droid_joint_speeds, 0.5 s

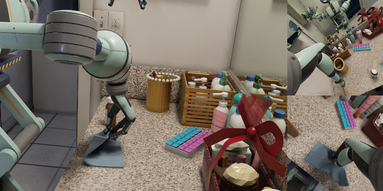R joints 98 18 -112 107 -98 67 -99, 435 -2 68, -47 -7 -88, 87 15 -48, 0, tips 14 38 125, 21 51 126, 4 51 126, -13 47 122. L joints 3 118 30 120 106 -73 42, 427 329 428, 0 0 -100, -100 0 0, 96, tips 15 12 123, 21 -106 124, 4 -106 125, -13 -107 122. Torso joints 361. Camera 553 -935 514, -3 95 -32, 100 6 8

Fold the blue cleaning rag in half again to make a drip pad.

[-0.21, -0.13, 0.02, -0.54, 0.32, 0.05, -0.48, 1.00, 0.000, 0.000, 0.000, 0.000, 0.000, 0.000, 0.000, 0.000, 0.000, 0.000, 0.000, 0.000, 0.00, 0.00, 0.00, 0.00, 0.00, 0.00, 0.00, 0.00, 0.000, 0.000, 0.000, 0.000, 0.000, 0.000, 0.000, 0.000, 0.000, 0.000, 0.000, 0.000, 0.000]
